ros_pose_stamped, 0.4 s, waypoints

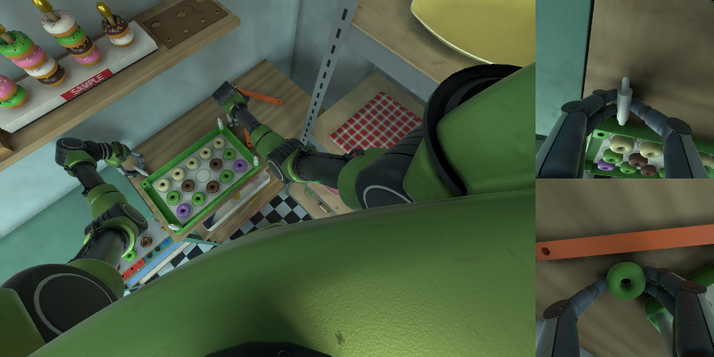R 685 -89 21, -1 0 -100, -98 18 1, 46, tips 0 -31 145, 12 32 147, -12 31 146. L 589 357 24, -19 -13 -97, 57 -82 0, 11, tips 0 13 144, 12 -14 147, -12 -15 146. Base. Camera 86 -18 848, 30 -12 -94, -37 -93 0
right_pose: {position: {x: 0.6851, y: -0.0894, z: 0.0213}, orientation: {x: 0.642, y: -0.767, z: -0.002, w: 0.002}}
right_gripper: {position: 0.0456}
right_thumb: {thumb_x: 0.0000, thumb_y: -0.0311, thumb_z: 0.1449}
right_index: {index_x: 0.0115, index_y: 0.0318, index_z: 0.1465}
right_middle: {middle_x: -0.0115, middle_y: 0.0313, middle_z: 0.1463}
left_pose: {position: {x: 0.5894, y: 0.3570, z: 0.0241}, orientation: {x: 0.947, y: 0.298, z: -0.110, w: 0.036}}
left_gripper: {position: 0.0107}
left_thumb: {thumb_x: 0.0000, thumb_y: 0.0133, thumb_z: 0.1436}
left_index: {index_x: 0.0115, index_y: -0.0138, index_z: 0.1466}
left_middle: {middle_x: -0.0115, middle_y: -0.0151, middle_z: 0.1460}
base: {forward: 0.0000, left: 0.0000, turn_left: 0.000}

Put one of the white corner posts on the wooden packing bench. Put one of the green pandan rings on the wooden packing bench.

right_pose: {position: {x: 0.6841, y: -0.0888, z: 0.0180}, orientation: {x: 0.639, y: -0.769, z: 0.001, w: 0.002}}
right_gripper: {position: 0.0303}
right_thumb: {thumb_x: 0.0000, thumb_y: -0.0208, thumb_z: 0.1428}
right_index: {index_x: 0.0115, index_y: 0.0229, index_z: 0.1446}
right_middle: {middle_x: -0.0115, middle_y: 0.0222, middle_z: 0.1450}
left_pose: {position: {x: 0.5895, y: 0.3575, z: 0.0211}, orientation: {x: 0.948, y: 0.299, z: -0.107, w: 0.034}}
left_gripper: {position: 0.0000}
left_thumb: {thumb_x: 0.0000, thumb_y: -0.0079, thumb_z: 0.1334}
left_index: {index_x: 0.0115, index_y: 0.0081, index_z: 0.1364}
left_middle: {middle_x: -0.0115, middle_y: 0.0077, middle_z: 0.1352}
base: {forward: 0.0000, left: 0.0003, turn_left: -0.001}
